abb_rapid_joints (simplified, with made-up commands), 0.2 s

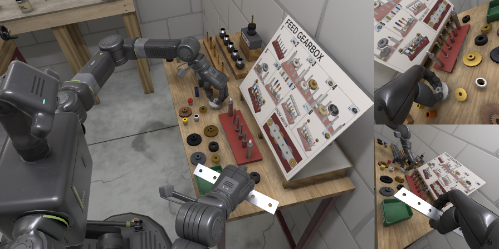R joints 106 59 -82 118 -96 43 -162, 508 -106 138, 25 28 -93, 62 69 37, 26, tips 15 25 124, 24 66 126, 6 67 125, -10 43 56, -22 42 51. L joints 99 68 -84 95 96 -59 -8, 551 326 34, 0 0 -100, -82 57 0, 11, tips 16 -32 124, 24 -57 125, 7 -58 126, -10 -41 57, -22 -41 52. Torso joints 186. Base. Camera 404 -448 782, 2 67 -74, 98 -14 -10
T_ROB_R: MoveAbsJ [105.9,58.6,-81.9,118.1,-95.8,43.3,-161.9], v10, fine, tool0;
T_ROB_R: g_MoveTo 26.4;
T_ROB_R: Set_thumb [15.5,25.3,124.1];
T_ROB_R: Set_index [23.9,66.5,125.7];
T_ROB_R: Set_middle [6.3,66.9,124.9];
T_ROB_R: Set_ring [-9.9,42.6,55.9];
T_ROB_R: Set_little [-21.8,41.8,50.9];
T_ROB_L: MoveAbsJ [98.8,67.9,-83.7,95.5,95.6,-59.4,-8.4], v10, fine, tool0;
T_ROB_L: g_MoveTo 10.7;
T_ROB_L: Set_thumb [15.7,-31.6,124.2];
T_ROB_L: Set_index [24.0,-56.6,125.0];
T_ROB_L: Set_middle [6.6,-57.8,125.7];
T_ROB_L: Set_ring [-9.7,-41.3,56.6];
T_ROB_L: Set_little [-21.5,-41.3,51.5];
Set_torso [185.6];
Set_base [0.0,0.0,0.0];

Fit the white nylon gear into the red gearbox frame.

T_ROB_R: g_MoveTo 11.5;
T_ROB_R: Set_thumb [17.7,50.2,116.2];
T_ROB_R: Set_index [22.4,54.5,122.0];
T_ROB_R: Set_middle [5.7,56.6,121.0];
T_ROB_R: Set_ring [-10.1,42.9,55.8];
T_ROB_R: Set_little [-21.5,41.7,50.9];
T_ROB_L: MoveAbsJ [99.5,67.6,-83.2,95.2,95.8,-60.5,-8.3], v50, fine, tool0;
T_ROB_L: g_MoveTo 0.0;
T_ROB_L: Set_thumb [15.0,-44.7,120.4];
T_ROB_L: Set_index [22.9,-52.3,123.2];
T_ROB_L: Set_middle [6.2,-49.8,122.3];
T_ROB_L: Set_ring [-10.7,-43.2,55.6];
T_ROB_L: Set_little [-21.1,-41.0,51.6];
Set_base [-0.1,0.0,0.0];
